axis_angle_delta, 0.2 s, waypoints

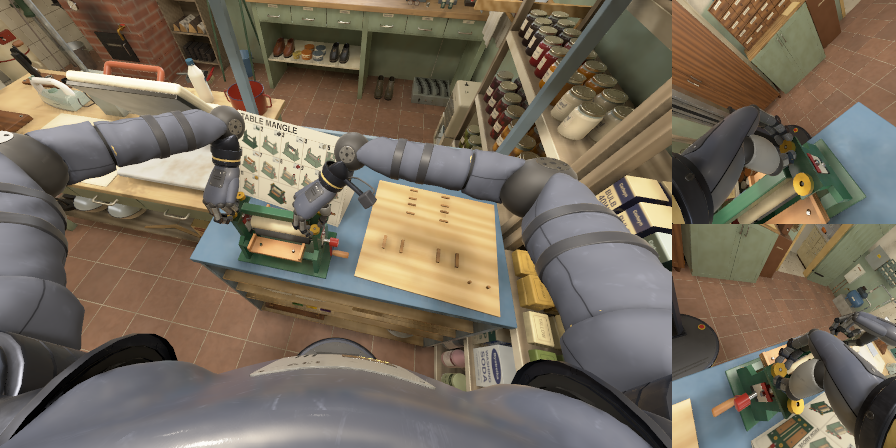R 429 76 220, 0 0 -100, -48 88 0, 15, tips 14 32 124, 25 63 125, 7 61 124, -9 40 58, -21 40 52. L 463 305 221, 0 -1 -100, 96 -27 1, 15, tips 17 -32 124, 24 -61 125, 6 -64 124, -9 -41 58, -21 -40 52. Base. Camera 120 3 747, 52 3 -85, 6 -100 0

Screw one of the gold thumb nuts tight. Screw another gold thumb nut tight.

right position: -0.2 0.1 0.1; rotation: 0.00 0.00 -1.00 17.0; gripper: 0.0; thumb: 0.6 3.4 -1.6; index: -0.3 -1.8 -0.7; middle: -0.1 -1.4 -0.7; ring: -0.1 0.1 -0.1; little: 0.0 0.1 -0.1
left position: -0.2 0.1 0.1; rotation: 0.03 0.00 -1.00 17.0; gripper: 0.0; thumb: 0.2 -3.3 -1.6; index: -0.3 1.7 -0.7; middle: 0.0 1.4 -0.7; ring: -0.1 -0.1 -0.1; little: 0.0 -0.1 -0.1
base: 0.0 0.0 0.0
